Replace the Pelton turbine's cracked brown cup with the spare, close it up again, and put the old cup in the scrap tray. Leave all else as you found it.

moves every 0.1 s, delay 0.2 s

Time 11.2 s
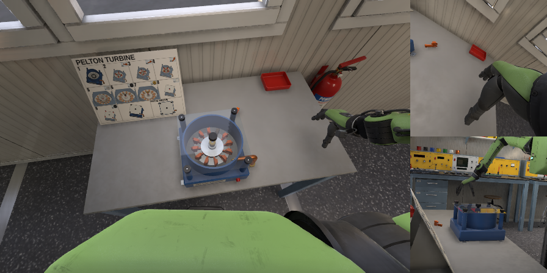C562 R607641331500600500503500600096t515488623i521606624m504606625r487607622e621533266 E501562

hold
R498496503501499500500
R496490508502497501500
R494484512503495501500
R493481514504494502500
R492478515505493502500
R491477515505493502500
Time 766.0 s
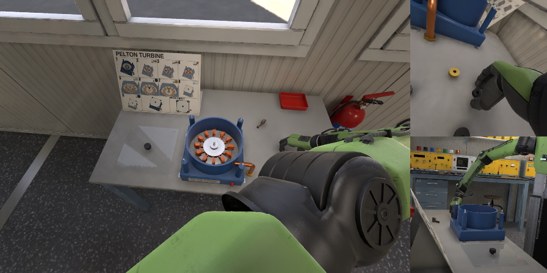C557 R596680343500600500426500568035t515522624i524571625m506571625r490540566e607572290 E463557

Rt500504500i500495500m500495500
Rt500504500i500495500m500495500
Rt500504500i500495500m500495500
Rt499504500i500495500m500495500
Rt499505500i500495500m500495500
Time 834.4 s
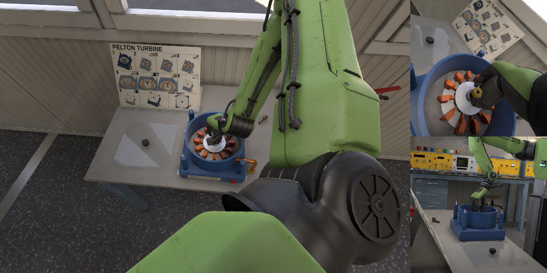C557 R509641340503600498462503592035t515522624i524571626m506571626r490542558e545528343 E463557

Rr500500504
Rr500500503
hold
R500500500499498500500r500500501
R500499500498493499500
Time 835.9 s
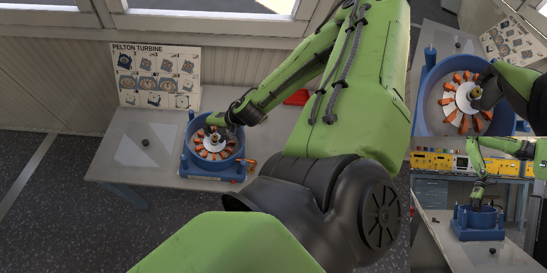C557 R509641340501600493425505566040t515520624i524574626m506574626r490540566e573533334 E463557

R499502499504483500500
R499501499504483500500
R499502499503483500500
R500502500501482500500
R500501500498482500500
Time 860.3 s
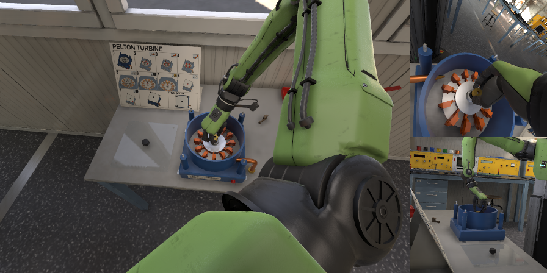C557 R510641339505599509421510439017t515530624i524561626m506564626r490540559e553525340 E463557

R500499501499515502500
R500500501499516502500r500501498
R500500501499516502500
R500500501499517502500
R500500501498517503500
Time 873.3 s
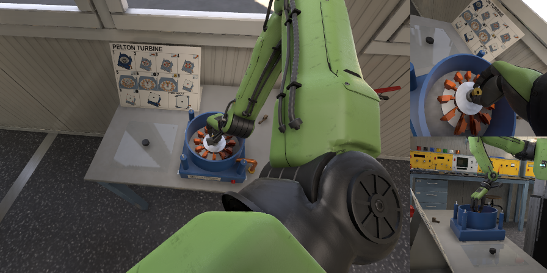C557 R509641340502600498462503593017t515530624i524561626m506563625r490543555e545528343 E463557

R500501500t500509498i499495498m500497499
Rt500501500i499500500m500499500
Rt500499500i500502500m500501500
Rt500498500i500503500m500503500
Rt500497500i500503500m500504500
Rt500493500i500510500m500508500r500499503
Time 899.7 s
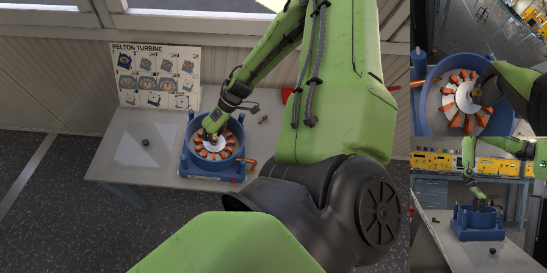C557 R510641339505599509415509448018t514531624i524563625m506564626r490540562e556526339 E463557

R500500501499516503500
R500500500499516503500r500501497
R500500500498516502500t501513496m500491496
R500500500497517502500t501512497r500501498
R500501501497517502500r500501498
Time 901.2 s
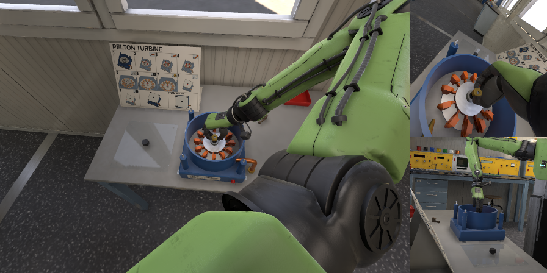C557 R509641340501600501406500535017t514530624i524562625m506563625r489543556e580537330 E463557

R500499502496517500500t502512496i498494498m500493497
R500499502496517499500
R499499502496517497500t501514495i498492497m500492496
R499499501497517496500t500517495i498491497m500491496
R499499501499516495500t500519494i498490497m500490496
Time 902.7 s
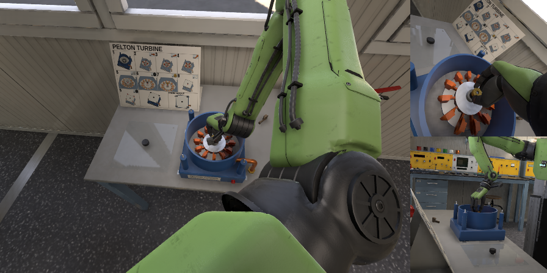C557 R509641340502600498462503593017t514530624i523562625m506563625r489543556e545528343 E463557

hold
Rt501510497i500496498m500495498
Rt501500500i500500501m500499500
Rt500499500i500502500m500501500
Rt500498500i499503500m500503500
Rt500497500i500504500m500504500
Rt500492500i500508500m500508500r500499502
Rt500492500i500508500m500508500r501498506
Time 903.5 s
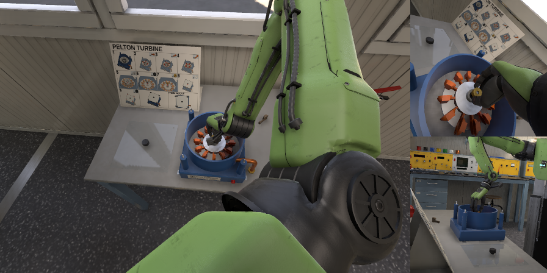C557 R509641340502600498462503593023t514528624i523565625m506565625r489543556e545528343 E463557

Ri500506500r501497507
Rt501498500r500499506
Rt501499500r500500504
R500499500499497499500m501500500
R500499501498492498500
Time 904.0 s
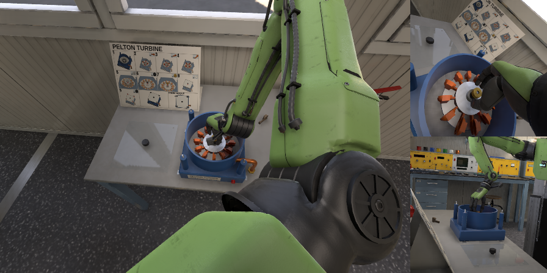C557 R509641340502600498462503593039t515520624i523574626m506574625r490540564e545528343 E463557

R500499501497489498500r500500501
R500499501496487499500
R500498501496486500500
R500499501497486501500
R501499500498485503500
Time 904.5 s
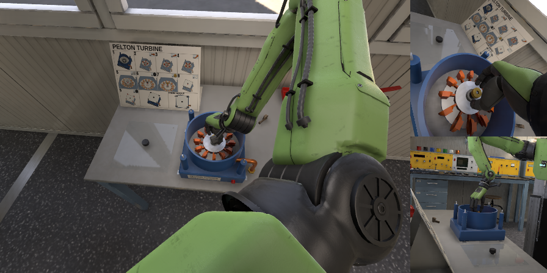C557 R509641340505600494447508584039t515520624i523574626m507574625r490541566e557528340 E463557

R501500500499485504500
R501499499500484505500
R501500499502484505500
R500500499504484503500
R500501499505483501500
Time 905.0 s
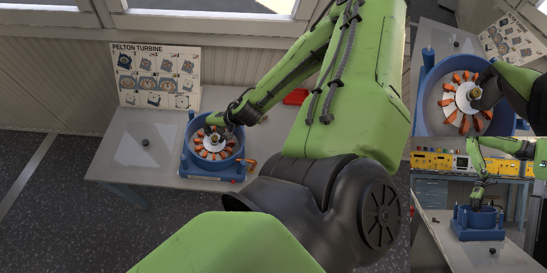C557 R509641340501600493425506566039t515520624i523574626m507574625r490541566e576534332 E463557

R500502499505483500500
R499502500504483500500
R499502500502483500500
R499502500500482500500
R500501500499482500500
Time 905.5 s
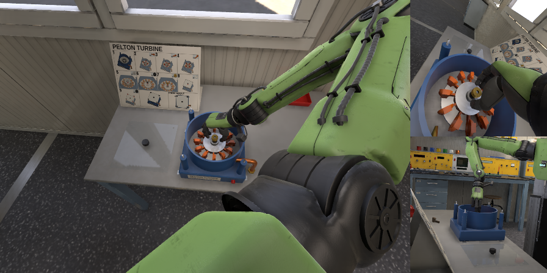C557 R509641340501600501408500540039t515520624i523574626m507574625r490541566e580537329 E463557

R500499500497482501500
R500498500497483501500
R501498500500483500500
R500499499502482499500
R500499499503482498500
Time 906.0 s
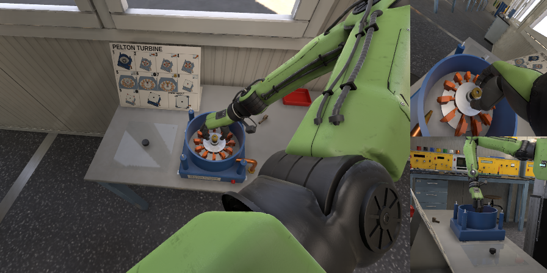C557 R509641340500600498401500512039t515520624i523574626m507574625r490541566e577535331 E463557

R499498499503483497500
R499498499503483497500
R500499499503483498500
R500500499502484498500
R500500500502484497500
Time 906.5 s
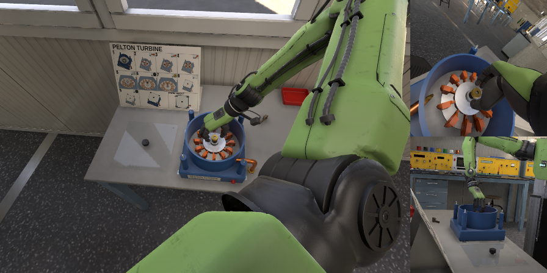C557 R510641339503600504403504476039t515520624i523574626m507574625r490541566e567529336 E463557

R499500500502484497500
R499500500501484498500
R500500499500485498500
R500500499500486498500
R500500500500486499500
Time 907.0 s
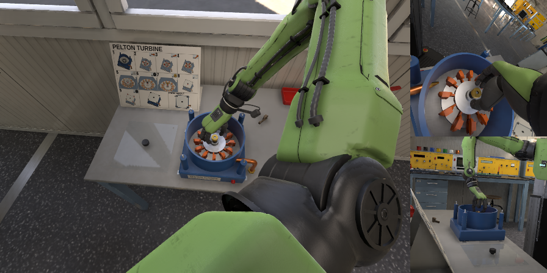C557 R510641339505600509414509449039t515520624i523574626m507574625r490541566e556525339 E463557

R500501500500486499500
R500501500500487499500
R500500500499491499500
hold
R500500500500499500500
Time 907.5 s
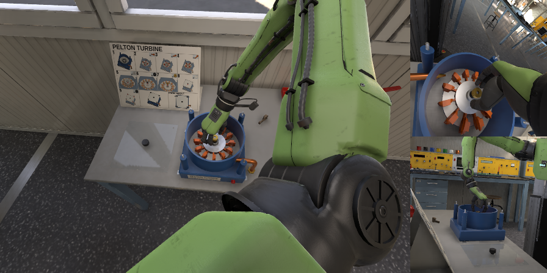C557 R510641339505599510430510430039t515520624i523574626m507574625r490541566e548524341 E463557

hold
Rt500505500i500495500m500495500
hold
Ri500494500m500495500
Rt500504500i500494500m500495500
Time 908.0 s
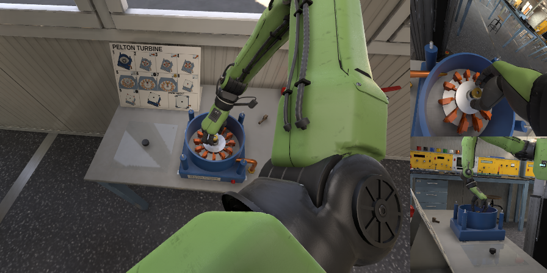C557 R510641339505599509431510428035t515522624i523571626m507571625r490541566e547524341 E463557

Rt500504500i500494500m500495500
Rt500504500i500494500m500495500
Rt500504500i500494500m500499500
Rt500504500i500499500
Rt500503499i500497499m499497499
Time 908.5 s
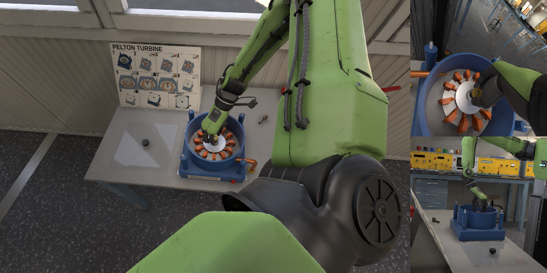C557 R510641339505599509431510428022t515528624i523563626m507565626r490541566e547524341 E463557

Rt501511497i499493497m499493497r500500498
Rt501518494i498488496m499489496r500500497
Rt501520494i498488496m500489496
R500500500500502500500t501520493i498488496m500489496r500500497
R500500500501507500500r500500497
R500500500501512501500
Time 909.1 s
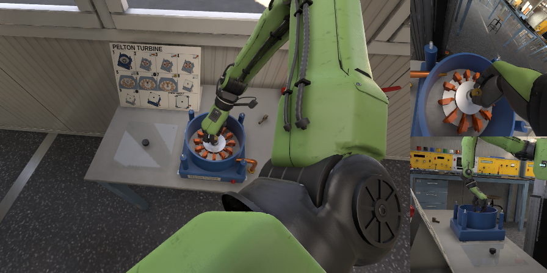C557 R510641339505599509430510429018t515530624i524562625m506564625r490541563e548524341 E463557

R500499500500514501500r500500497
R500499500500514501500
R499499501500514502500t503517495i498490497r500501497
R499499501500515502500t503515495i499491497m500490496
R500499501499516502500t503513497m500492497r500501498
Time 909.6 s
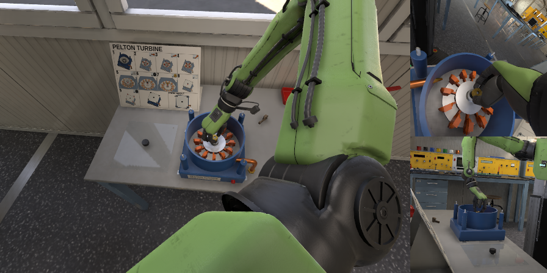C557 R510641339505599508415509448018t514530624i524561625m506564625r490541558e556526339 E463557

R500499501499516502500t503515496i498490497m499490496r500501498
R500500501498516502500t503517495i498489497m499489496r500501499
R500500501498516503500t503519493i497488496m499488495
R500500501498517503500r500501500
R500500501497517503500t503516495i498489496m500491496
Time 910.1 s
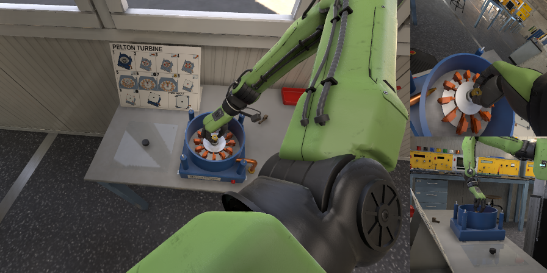C557 R510641339503600504403504474017t515531624i524561626m506564626r490543556e567529336 E463557

R500501501497517502500t502513496i498490497m500492497
R500501501497518502500t502515495i498489496m500490496
R500502501497518502500t502514496i498490496m500492496
R500502501499518501500t502516495i498489496m500491496
R500503500502518500500t503518494m500490496
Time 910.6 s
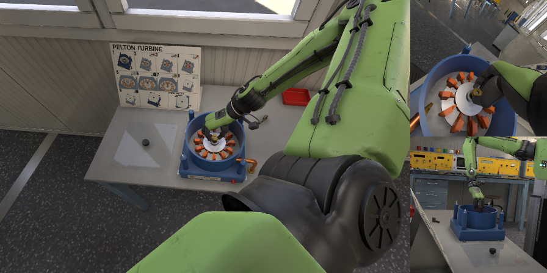C557 R509641340500600499400500503017t515530624i524561626m506563625r490543556e574533333 E463557

R500502500503518499500t503520494i497488496
R500501500502517499500i497489496
R501500501500517499500
R501499501498518500500
R501499501497518501500
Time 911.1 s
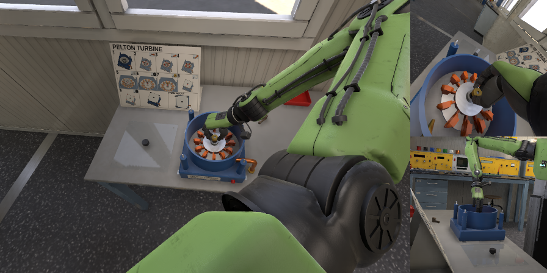C557 R509641340501600501407500538017t515530624i524561625m506563625r490543556e580537330 E463557

R501499501496517501500
R501499501496517499500
R500499501496517497500
R499499501497516496500t501518494i498486495
R499499501499516495500
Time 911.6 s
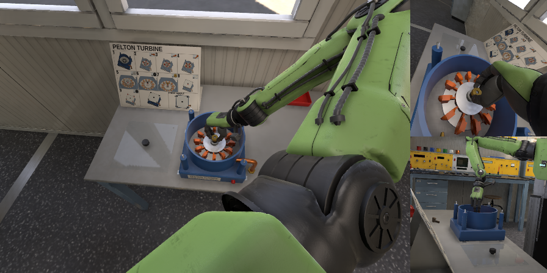C557 R509641340501600494424505565017t517531624i524563626m507564625r490543556e577535332 E463557

R499500500500516496500
R499500500502515496500
R499500500503514497500
R499501499503514499500
R499501499504514500500
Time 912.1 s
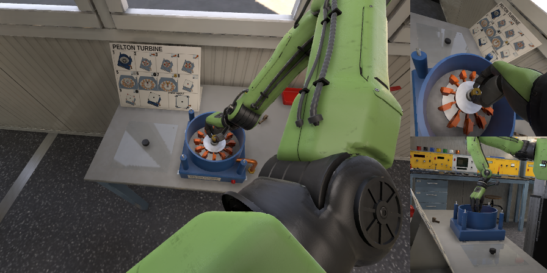C557 R509641340505600493445508583017t517530624i525562626m507563625r490543556e558528340 E463557

R500501499504513501500
R500501499503509502500
R500501500501505501500t501517495i497490497m499492497
Rt501513496i497492497m500494497
hold
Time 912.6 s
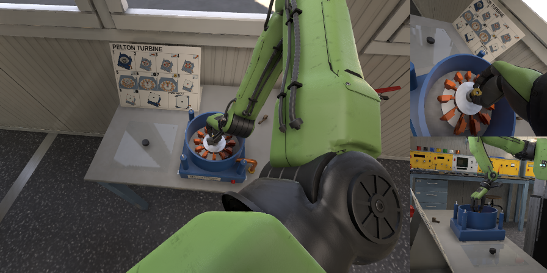C557 R509641340502600498462503593017t515530624i524561625m506563625r490543556e545528343 E463557

Rt502516495i498490497m500492497
Rt501509498i499495499m500496499
Rt500501500i501500500m499500500
Rt500499500i500502500m500502500
Rt500498500i500503500m500503500
Rt500497500i499504500m500504500
Rt500493500i500509500m500507500r500499502
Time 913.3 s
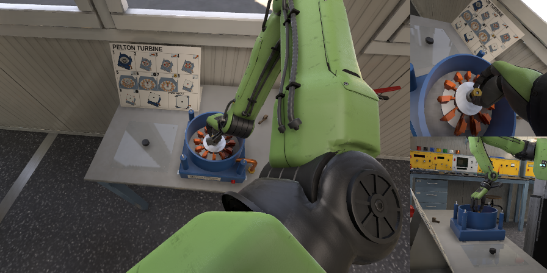C557 R509641341502600498462503593020t515528624i524562626m506564625r490543556e545528343 E463557

R500500499t500491500i500510500m500508500r500499505
Rt500494500r500499505
Rt500498500r500499505
Rr500499505
R500500500499497499500r500498504
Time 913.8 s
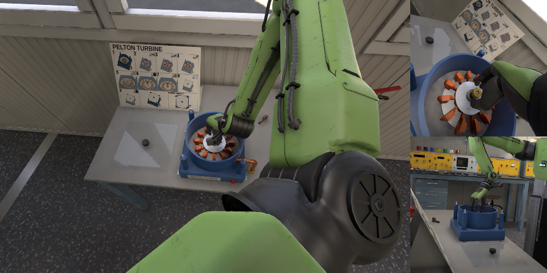C557 R509642340502600498462503593039t515519624i524573626m506573625r490542560e545528343 E463557

R500499501498492498500r500499503
R500498501497489498500
R500498501496487499500
R500499500496486500500
R500499500497485502500
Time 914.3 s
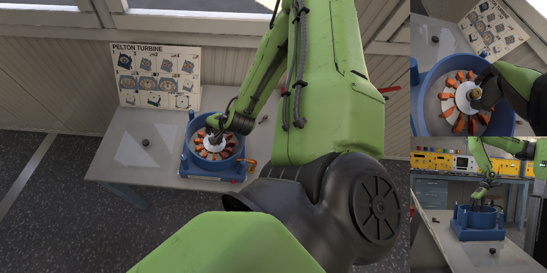C557 R509641340505600495452507587040t515519624i524574626m506574625r490540566e553528341 E463557

R501499500498485503500
R501499500499485504500
R501500500501484505500
R500500499502484505500
R500501499504484503500
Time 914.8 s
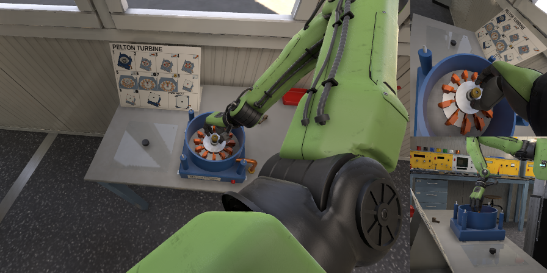C557 R509641340503600492429507570040t515519624i524574626m506574625r490540566e573533334 E463557

R500501499505483501500
R500502499505483500500
R499501500504483500500
R499502500502483500500
R499502500500482500500
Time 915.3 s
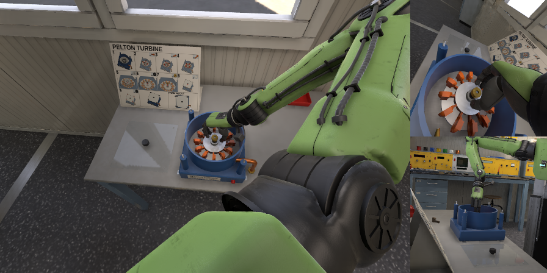C557 R509641340501600500411500546040t515519624i524574626m506574625r490540566e581538329 E463557

R499502500499482500500
R500500501497482501500
R501499500497483501500
R501498500500483500500
R500498499502482499500
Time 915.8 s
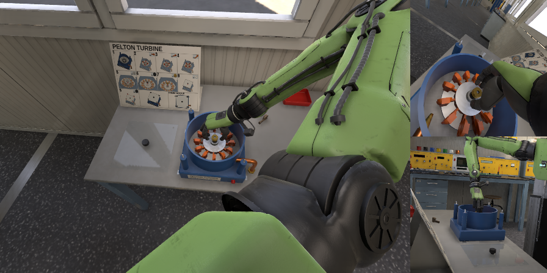C557 R509642340500600499401500515040t515519624i524574626m506574625r490540566e577535331 E463557

R499498499503482498500
R499499499503483497500
R500499500503483497500
R500499500503483498500
R500499499502484498500
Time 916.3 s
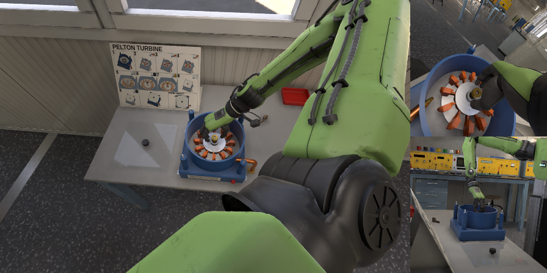C557 R510641339502600503402503483040t515519624i524574626m506574625r490540566e569530335 E463557

R500500499502484497500
R499500500502484497500
R499500500501484498500
R500500499500485498500
R500500499500486498500
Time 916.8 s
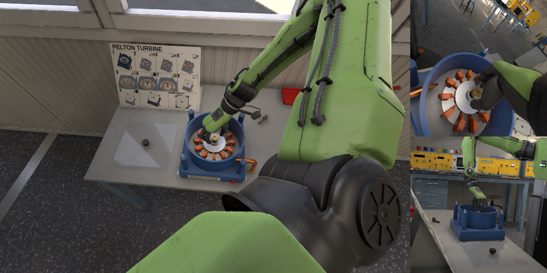C557 R510641340505600508411508454040t515519624i524574626m506574625r490540566e558526339 E463557

R499500500500486499500
R499500500500486499500
R500500500500487499500
R500500500500490499500
hold
